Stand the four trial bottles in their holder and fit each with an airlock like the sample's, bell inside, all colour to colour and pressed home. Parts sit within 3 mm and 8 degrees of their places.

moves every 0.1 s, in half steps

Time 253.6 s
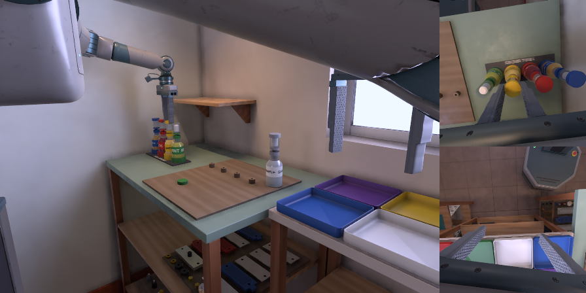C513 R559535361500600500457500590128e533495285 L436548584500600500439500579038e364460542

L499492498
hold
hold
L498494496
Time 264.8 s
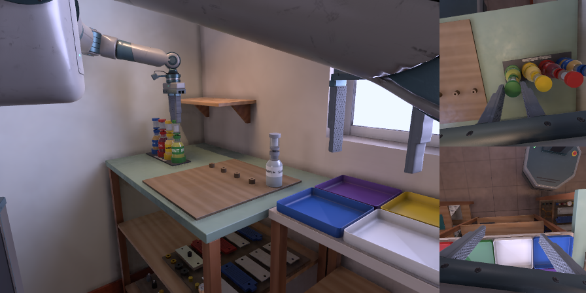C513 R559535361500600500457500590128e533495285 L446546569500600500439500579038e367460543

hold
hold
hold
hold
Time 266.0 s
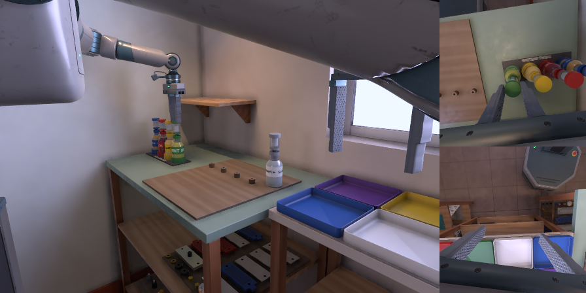C513 R559535361500600500457500590128e533495285 L446547570500600500439500579038e368460543

L498508496
L498512496
L499512498
L499508498
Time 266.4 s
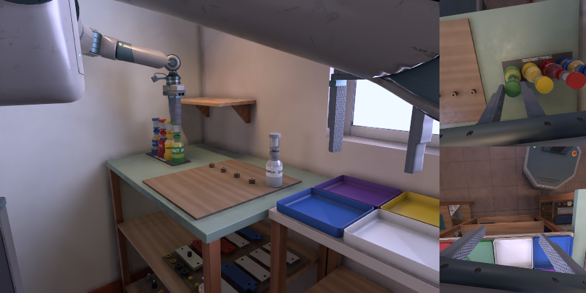C513 R559535361500600500457500590128e533495285 L446549570500600500439500579038e368460543

hold
L498502496
L498498496
L498496496
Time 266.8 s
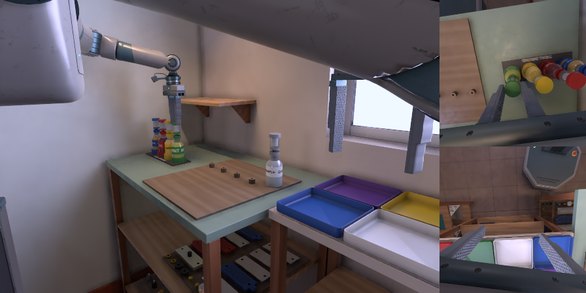C513 R559535361500600500457500590128e533495285 L446549570500600500439500579038e368460543

L498494496
hold
hold
hold
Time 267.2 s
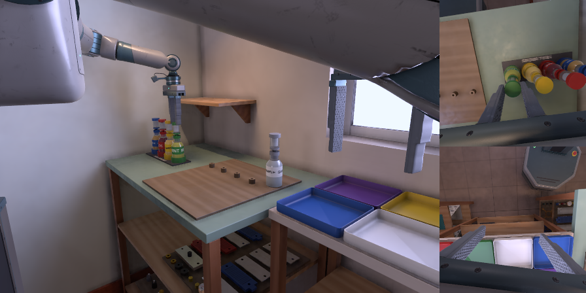C513 R559535361500600500457500590128e533495285 L446549570500600500439500579038e368460543

L498496496
hold
L498498496500500500517
hold
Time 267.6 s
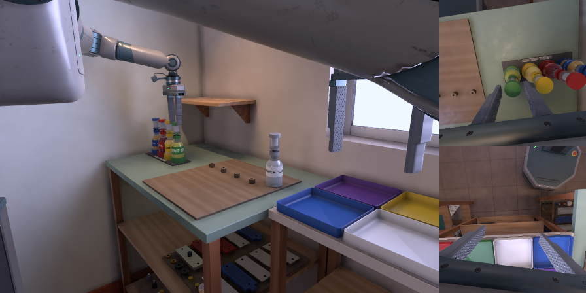C513 R559535361500600500457500590128e533495285 L446548570500600500439500579052e368460543

hold
hold
hold
hold
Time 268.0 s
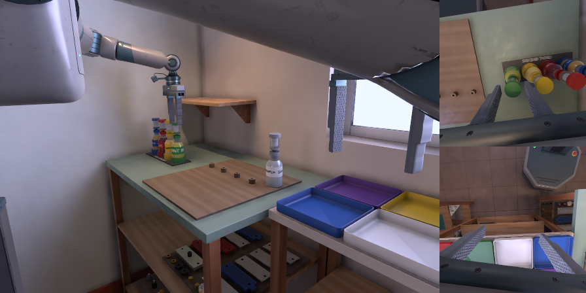C513 R559535361500600500457500590128e533495285 L446549569500600500439500579055e368460543

L501470493
L500444484500500500507
L499432457
L499438428500500500512
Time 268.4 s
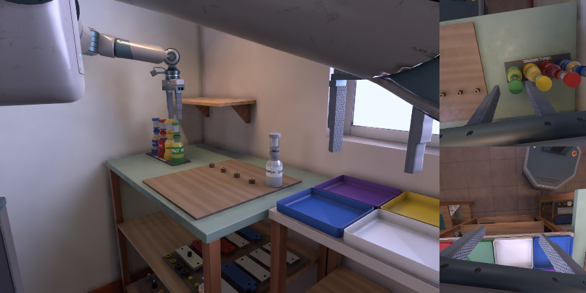C513 R559535361500600500457500590128e533495285 L446542567500600500439500579062e366459542

L501454402
L500466388500500500509
L498474380
L498480380
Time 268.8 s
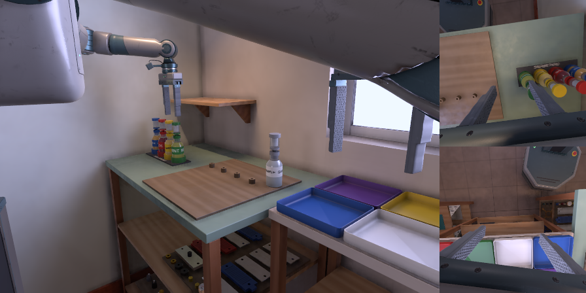C513 R559535361500600500457500590128e533495285 L447536549500600501439500579077e362459541

L499488394
L500498416
L501502447
L501502472498500501505
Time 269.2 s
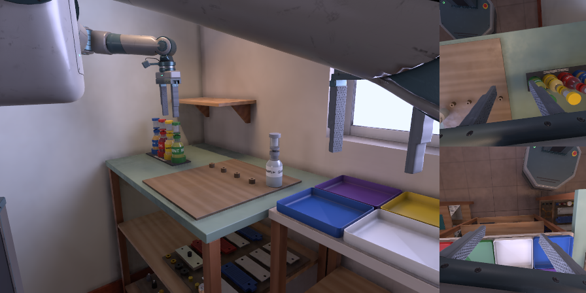C513 R559535361500600500457500590128e533495285 L447535536500600501439500579077e362459541

hold
hold
L498498496500500500497
hold
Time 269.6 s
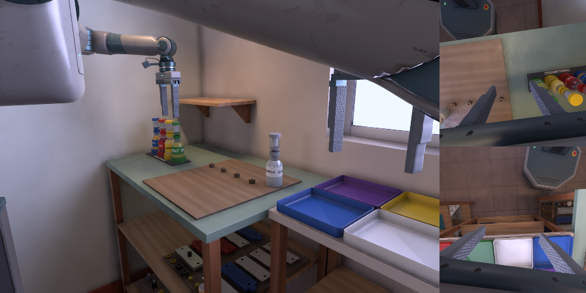C513 R559535361500600500457500590128e533495285 L447535535500600500439500579079e362459541

hold
hold
hold
hold
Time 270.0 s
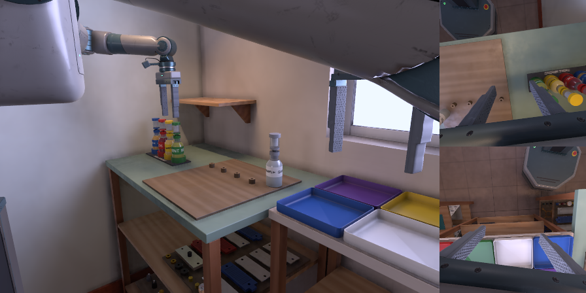C513 R559535361500600500457500590128e533495285 L447535535500600500439500579079e362459541

hold
hold
hold
hold
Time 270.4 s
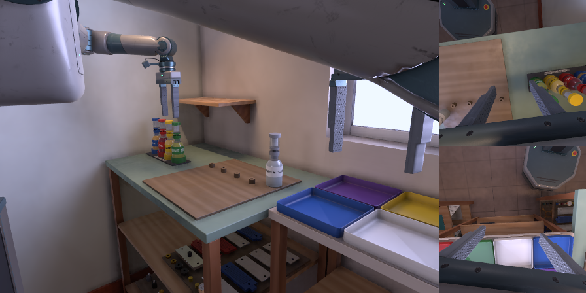C513 R559535361500600500457500590128e533495285 L447536535500600500439500579079e362459541

hold
hold
hold
hold
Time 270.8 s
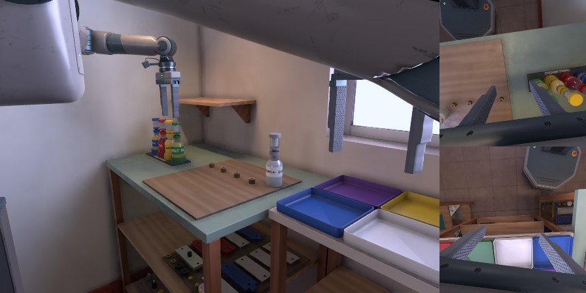C513 R559535361500600500457500590128e533495285 L447536535500600500439500579079e362459541

hold
hold
hold
hold
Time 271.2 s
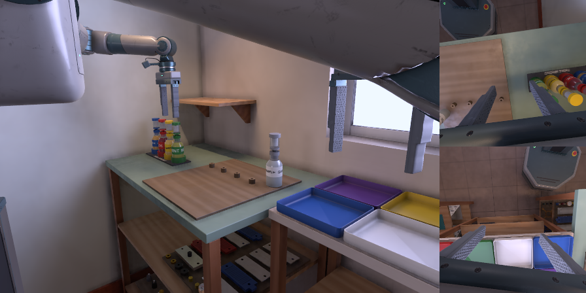C513 R559535361500600500457500590128e533495285 L447536535500600500439500579079e362459541

done
